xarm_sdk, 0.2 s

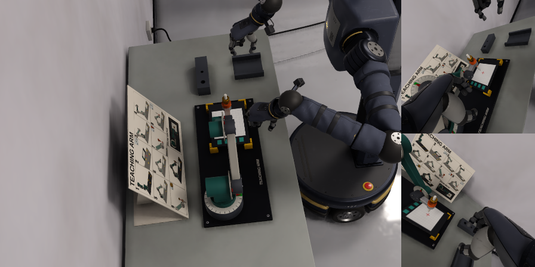R 443 35 272, 0 0 -100, 100 0 0, 27, tips 15 17 124, 15 76 125, 6 44 74, -10 40 66, -21 39 59. L 412 324 213, 0 0 -100, -82 58 0, 41, tips 15 -19 124, 24 -75 125, 6 -75 125, -10 -41 66, -22 -39 59. Base. Camera 521 1337 1625, 6 -58 -81, -99 6 -12
right.set_servo_cartesian([443.3, 35.3, 271.8, 179.9, -0.2, 90.0])
right.set_gripper_position(243)
right.move_thumb(15.3, 17.4, 123.9)
right.move_index(15.4, 76.0, 125.4)
right.move_middle(6.1, 43.6, 74.3)
right.move_ring(-10.1, 39.9, 65.9)
right.move_little(-21.5, 39.1, 59.1)
left.set_servo_cartesian([411.9, 324.0, 212.9, 179.9, 0.2, -125.1])
left.set_gripper_position(360)
left.move_thumb(14.9, -19.1, 124.3)
left.move_index(23.7, -74.7, 125.4)
left.move_middle(5.8, -74.7, 125.2)
left.move_ring(-9.9, -40.6, 66.3)
left.move_little(-21.6, -39.3, 59.3)
base.move(0.0, 0.0, 0.0)

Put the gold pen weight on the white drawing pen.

finish()
